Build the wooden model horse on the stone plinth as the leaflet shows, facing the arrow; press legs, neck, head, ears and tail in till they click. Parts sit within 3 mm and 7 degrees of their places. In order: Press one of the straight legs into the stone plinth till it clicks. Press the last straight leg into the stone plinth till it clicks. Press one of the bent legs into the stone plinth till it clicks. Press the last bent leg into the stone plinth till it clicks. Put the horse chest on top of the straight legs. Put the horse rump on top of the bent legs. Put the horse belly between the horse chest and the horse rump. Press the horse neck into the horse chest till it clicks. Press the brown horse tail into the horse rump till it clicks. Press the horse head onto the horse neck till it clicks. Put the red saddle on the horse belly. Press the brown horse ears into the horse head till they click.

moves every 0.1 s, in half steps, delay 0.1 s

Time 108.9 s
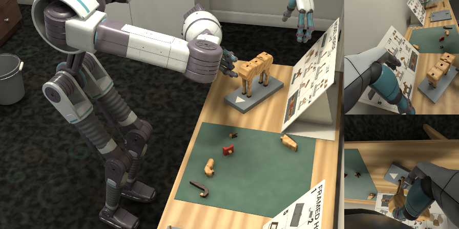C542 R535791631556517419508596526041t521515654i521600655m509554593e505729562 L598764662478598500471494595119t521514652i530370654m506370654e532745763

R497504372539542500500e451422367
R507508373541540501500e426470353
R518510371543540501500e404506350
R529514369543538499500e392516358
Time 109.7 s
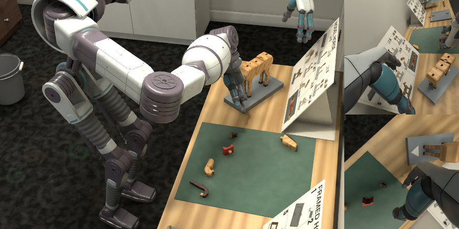C542 R542797582512564424532570564041t521515654i521600655m509554593e468727510 L598764662478598500471494595119t521514652i530370654m506370654e532745763

R561516399546532498500
R564520405546532498500
R567520416545532500500e459526481
R571518429545530500500e477526493
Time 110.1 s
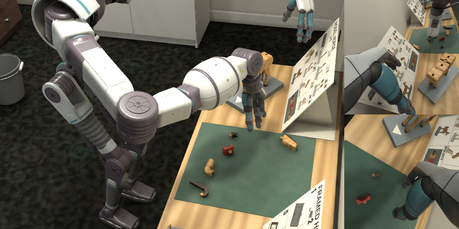C542 R554801562496586449549546574041t521515654i521600655m509554593e456732503 L598764662478598500471494595119t521514652i530370654m506370654e532745763

R574518444546530498500e491532502
R574522459546532498500e503540513
R574520479545530500500
R572518497543530501500
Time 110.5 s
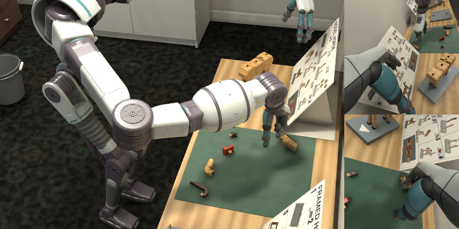C542 R569805553487598482566522572041t521515654i521600655m509554593e456740505 L598764662478598500471494595119t521514652i530370654m506370654e532745763

R563520520539528500500
R553520538534524501500
R536524549527518500500
R520528547518514500500
